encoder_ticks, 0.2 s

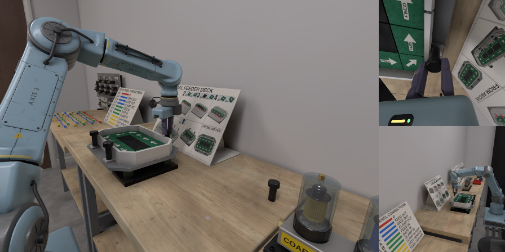R joints -62 35 -64 92 8 87 35, 527 189 118, 0 1 -100, 92 38 0, 26. Torso joints 380. Base. Camera 124 -380 315, 64 73 -26, 75 -66 2
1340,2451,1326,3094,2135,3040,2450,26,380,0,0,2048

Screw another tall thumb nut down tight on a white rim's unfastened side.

1310,2503,1228,3095,2177,3100,2674,0,381,0,0,2048
